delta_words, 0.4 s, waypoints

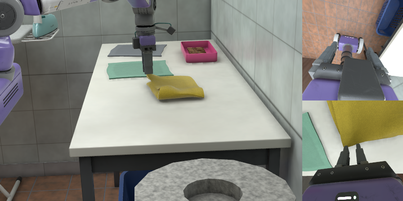R -26 426 1647, 2 100 0, 18 -1 -98, 24. L -555 252 1596, 0 100 0, 100 0 3, 94. Camera 1268, -1 31 95, 100 3 0

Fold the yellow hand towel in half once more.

R right 34 up 14 away 19 tipnear 5 tipright 9 open 36 L right 0
